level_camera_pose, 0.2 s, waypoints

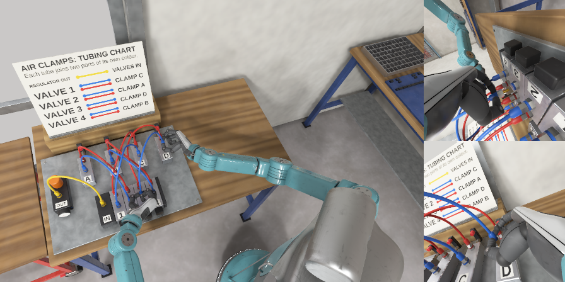R -82 1025 570, -92 40 -3, -4 0 100, 2, tips 19 34 106, 20 57 107, 7 45 62. L -138 1021 361, -39 40 83, -90 0 -43, 2, tips 18 -35 106, 20 -57 107, 7 -46 62. Base. Camera 1125, 11 86 50, 99 -12 0
R480756393408540497496500600002t500500500i500500500m500500500 L465755340461540583410500457002t500500500i500500500m500500500 B500500500

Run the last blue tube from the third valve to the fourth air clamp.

R480757393406533497497498600000t501508497i501491494 L465756340461538584410503457000t501493497i501509495
